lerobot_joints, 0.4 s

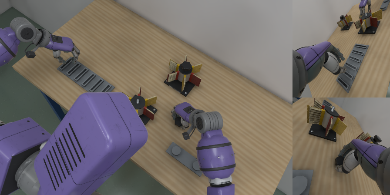R joints 90 39 -53 97 79 -72 -18, 548 -86 875, -1 0 -100, 43 91 0, 33, tips 16 23 124, 24 70 125, 6 71 125, -10 40 64. L joints 79 96 -41 105 112 -62 -28, 447 407 980, 0 0 -100, -82 58 0, 23, tips 15 -28 124, 24 -65 125, 7 -66 125, -10 -40 66. Torso joints 353. Base. Camera 115 -203 1852, 39 26 -88, 60 -80 3
{"right_j1.pos": 90.1, "right_j2.pos": 39.1, "right_j3.pos": -53.2, "right_j4.pos": 96.8, "right_j5.pos": 79.0, "right_j6.pos": -72.1, "right_j7.pos": -18.4, "right_grip.pos": 34, "right_thumb_x.pos": 15.6, "right_thumb_y.pos": 22.5, "right_thumb_z.pos": 124.2, "right_index_x.pos": 23.7, "right_index_y.pos": 69.9, "right_index_z.pos": 125.1, "right_middle_x.pos": 6.2, "right_middle_y.pos": 70.5, "right_middle_z.pos": 124.8, "right_ring_x.pos": -10.1, "right_ring_y.pos": 40.2, "right_ring_z.pos": 64.1, "left_j1.pos": 79.4, "left_j2.pos": 96.2, "left_j3.pos": -40.7, "left_j4.pos": 104.8, "left_j5.pos": 112.2, "left_j6.pos": -62.2, "left_j7.pos": -28.0, "left_grip.pos": 24, "left_thumb_x.pos": 14.8, "left_thumb_y.pos": -27.9, "left_thumb_z.pos": 124.4, "left_index_x.pos": 23.9, "left_index_y.pos": -65.4, "left_index_z.pos": 125.4, "left_middle_x.pos": 6.7, "left_middle_y.pos": -65.7, "left_middle_z.pos": 125.5, "left_ring_x.pos": -9.8, "left_ring_y.pos": -40.4, "left_ring_z.pos": 65.6, "t1.pos": 353.4, "forward.pos": 0.0, "left.pos": 0.0, "turn_left.pos": 0.0}

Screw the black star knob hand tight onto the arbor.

{"right_j1.pos": 96.8, "right_j2.pos": 35.0, "right_j3.pos": -52.0, "right_j4.pos": 97.4, "right_j5.pos": 83.0, "right_j6.pos": -79.0, "right_j7.pos": -17.4, "right_grip.pos": 18, "right_thumb_x.pos": 16.0, "right_thumb_y.pos": 37.8, "right_thumb_z.pos": 120.6, "right_index_x.pos": 22.9, "right_index_y.pos": 60.3, "right_index_z.pos": 123.1, "right_middle_x.pos": 6.1, "right_middle_y.pos": 61.0, "right_middle_z.pos": 122.3, "right_ring_x.pos": -10.0, "right_ring_y.pos": 40.2, "right_ring_z.pos": 59.3, "left_j1.pos": 79.4, "left_j2.pos": 96.2, "left_j3.pos": -40.7, "left_j4.pos": 104.7, "left_j5.pos": 112.3, "left_j6.pos": -62.2, "left_j7.pos": -28.0, "left_grip.pos": 24, "left_thumb_x.pos": 15.3, "left_thumb_y.pos": -27.3, "left_thumb_z.pos": 124.1, "left_index_x.pos": 24.0, "left_index_y.pos": -66.1, "left_index_z.pos": 125.0, "left_middle_x.pos": 6.7, "left_middle_y.pos": -66.4, "left_middle_z.pos": 124.6, "left_ring_x.pos": -9.9, "left_ring_y.pos": -40.4, "left_ring_z.pos": 65.7, "t1.pos": 353.5, "forward.pos": 0.1, "left.pos": 0.1, "turn_left.pos": 0.0}
